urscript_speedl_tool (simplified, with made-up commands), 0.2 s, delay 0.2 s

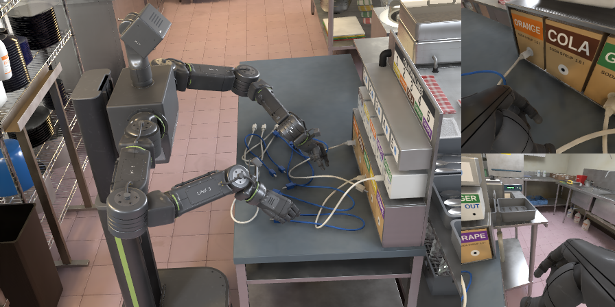R 78 966 1148, 37 82 44, 76 0 -65, 18, tips 12 18 105, 13 60 105, 6 37 62, -8 34 55, -18 33 50. L 231 1105 1547, 35 83 -43, -43 -26 -87, 18, tips 12 -18 104, 13 -61 105, 5 -37 63, -8 -34 55, -18 -33 50. Base. Camera 1178, -5 55 83, 100 9 0

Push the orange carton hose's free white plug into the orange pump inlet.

right: speedl(in_tool([0.000, 0.000, 0.000, 0.00, 0.00, 0.00]), a=5)
right: rq_move(200)
right: set_thumb([0.000, 0.000, 0.000])
right: set_index([0.000, 0.000, 0.000])
right: set_middle([0.000, 0.000, 0.000])
right: set_ring([0.000, 0.000, 0.000])
right: set_little([0.000, 0.000, 0.000])
left: speedl(in_tool([0.005, 0.013, 0.024, 0.00, 0.00, 0.00]), a=5)
left: rq_move(196)
left: set_thumb([0.002, -0.006, 0.000])
left: set_index([0.000, 0.000, 0.000])
left: set_middle([0.000, 0.000, 0.000])
left: set_ring([0.000, 0.000, 0.000])
left: set_little([0.000, 0.000, 0.000])
set_base([0.000, 0.000, 0.00])
